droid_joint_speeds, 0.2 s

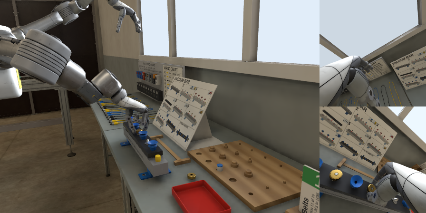R joints 24 87 -58 135 22 -68 99, 496 -417 93, 0 -1 -100, 91 -42 0, 9, tips 16 34 134, 16 71 135, 7 48 68, -11 47 60. L joints 111 36 -67 69 -102 90 -124, 673 -30 506, 0 0 -100, -100 0 0, 104, tips 9 10 133, 25 -112 135, 6 -113 135, -11 -113 131. Torso joints 757. Camera 86 -1242 415, 51 82 -24, 84 -54 -5

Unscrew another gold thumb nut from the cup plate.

[-0.09, 0.35, -0.06, -0.20, 0.02, 1.39, -1.14, 1.00, -0.006, -0.002, 0.000, 0.000, 0.000, 0.000, 0.000, 0.000, 0.000, 0.000, 0.000, 0.000, 0.00, 0.00, 0.00, -0.01, 0.00, 0.00, -0.01, 0.00, 0.000, 0.000, 0.000, 0.000, 0.000, 0.000, 0.000, 0.000, 0.000, 0.000, 0.000, 0.000, 0.000]
